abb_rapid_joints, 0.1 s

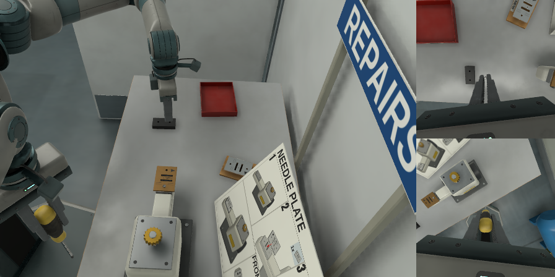R joints 98 36 -74 135 -70 100 -53, 397 -138 292, 0 0 -100, -42 -91 0, 29. L joints 71 71 -77 132 82 -90 86, 431 359 114, 0 0 -100, 44 -90 0, 8. Torso joints 667. Base. Camera 724 -343 870, -15 64 -75, 96 27 4
T_ROB_R: MoveAbsJ [98.3,36.4,-73.9,135.3,-70.2,99.7,-53.3], vmax, fine, tool0;
T_ROB_R: g_MoveTo 28.8;
T_ROB_L: MoveAbsJ [71.3,71.2,-76.9,132.2,82.2,-90.3,86.3], vmax, fine, tool0;
T_ROB_L: g_MoveTo 8.1;
Set_torso [666.9];
Set_base [0.0,0.0,0.0];

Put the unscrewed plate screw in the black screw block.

T_ROB_R: g_MoveTo 0.0;
T_ROB_L: MoveAbsJ [67.9,76.2,-78.2,131.0,79.6,-85.8,75.3], vmax, fine, tool0;
T_ROB_L: g_MoveTo 5.2;
Set_base [0.1,0.0,0.0];
